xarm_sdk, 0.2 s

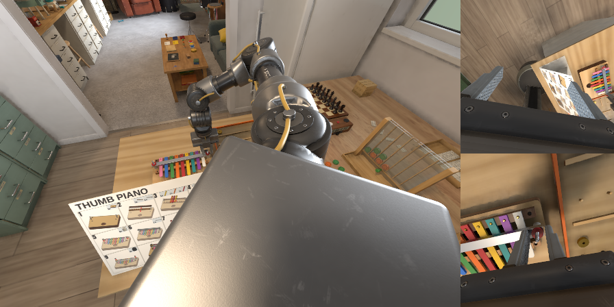R 386 -493 863, -1 0 -100, -78 -62 1, 27. L 624 108 1279, 0 0 -100, 0 -100 0, 110. Head -66 52. Camera 81 -69 1501, 25 -56 -79, -91 -41 0
right.set_servo_cartesian([386.2, -493.2, 862.6, 179.5, 0.0, -51.6])
right.set_gripper_position(206)
left.set_servo_cartesian([624.3, 107.8, 1279.4, -180.0, 0.0, 0.0])
left.set_gripper_position(850)
head.move(-66.1, 51.9)

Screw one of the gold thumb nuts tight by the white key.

right.set_servo_cartesian([386.4, -493.5, 873.3, 179.5, 0.0, -51.6])
left.set_servo_cartesian([624.4, 107.9, 1279.4, -180.0, 0.0, 0.0])
head.move(-65.9, 51.9)
